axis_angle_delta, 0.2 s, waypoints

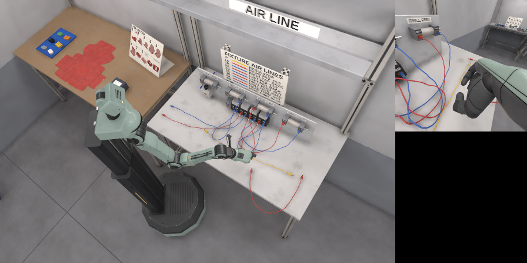R 681 14 147, 15 43 -89, 91 -40 -4, 12, tips 22 34 129, 23 78 131, 8 52 89, -13 49 80. Base. Camera 609 -826 1925, -12 50 -86, 99 -2 -15

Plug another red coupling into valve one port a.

position: 1.0 -2.9 -3.3; rotation: -0.45 -0.59 0.67 1.5; gripper: 1.2; thumb: 0.0 -0.1 0.0; index: 0.0 0.0 0.0; middle: 0.0 0.0 0.0; ring: 0.0 0.0 -0.1
base: 0.0 0.0 0.0
